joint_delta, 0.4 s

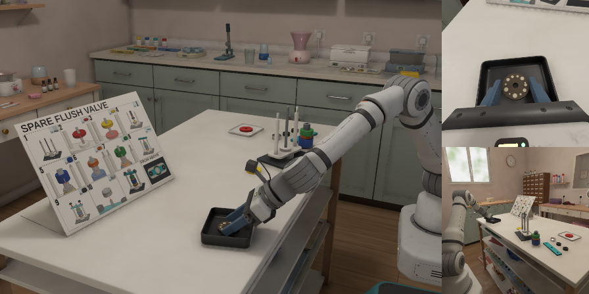R joints -53 36 82 -57 37 -97, 590 516 24, 73 13 -67, 17 -99 0, 55. Torso joints 245. Base. Camera 261 1426 597, 34 -87 -35, -93 -36 0

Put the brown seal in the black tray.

R499502505491497511490 B500500500
